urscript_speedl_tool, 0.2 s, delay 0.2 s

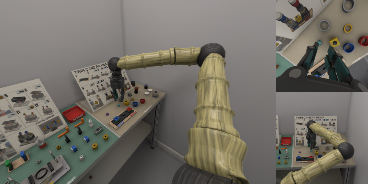R -130 409 612, 0 100 0, 99 0 -11, 31. Base. Head -41 31. Camera 492, 0 51 86, 100 0 0

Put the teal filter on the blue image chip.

speedl(in_tool([0.008, -0.013, 0.031, -0.02, 0.02, -0.20]), a=5)
rq_move(185)
set_base([0.000, 0.000, 0.00])
set_head([0.00, 0.00])
